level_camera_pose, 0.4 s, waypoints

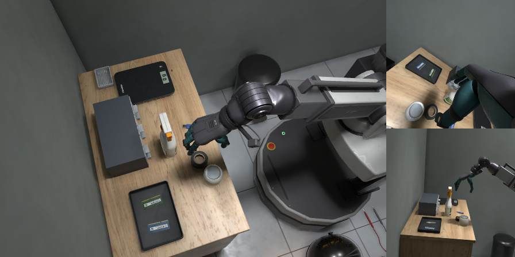R 36 836 345, 0 100 -1, -98 0 -18, 85, tips 15 -3 122, 21 97 121, 4 98 123, -13 98 120, -28 97 101. Camera 1859, 0 90 44, 100 0 0
R509709336500600499402500482085t500500500i500500500m500500500r500500500l500500500

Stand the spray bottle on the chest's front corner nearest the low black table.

R490705351500600499404500472085t500499499m500501500
